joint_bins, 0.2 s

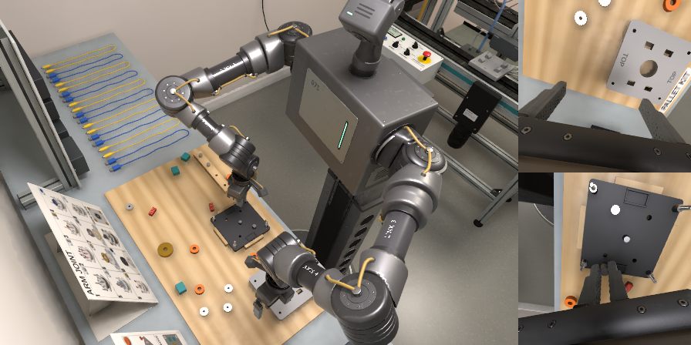R joints 80 8 -119 124 -70 -25 -97, 313 -102 93, 0 0 -100, 85 53 0, 12. L joints 96 36 -124 123 -61 -12 96, 408 261 155, 0 0 -100, -97 -24 0, 110. Torso joints 905. Base. Camera 715 572 1250, -35 -51 -79, -87 49 7

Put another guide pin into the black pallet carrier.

121 128 126 119 131 123 120 1 128 129 128 128 128 128 127 255 128 128 128 128
